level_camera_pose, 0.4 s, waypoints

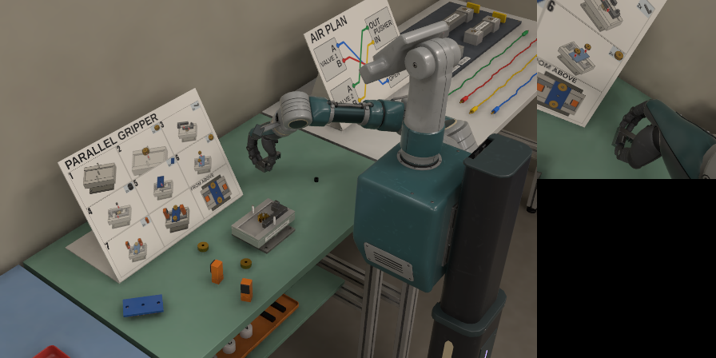R -19 1087 1580, 0 100 0, -65 0 76, 30, tips 15 23 125, 24 67 126, 7 68 125, -10 42 56, -22 42 51. Base. Camera 1162, 0 59 81, 100 0 0
R495772645500600500435500576030t500500500i500500500m500500500r500500500l500500500 B500500500

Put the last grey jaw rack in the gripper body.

R492767622500600500435500576015t504523493i498488497m499492497r500501500l501499501 B499500500
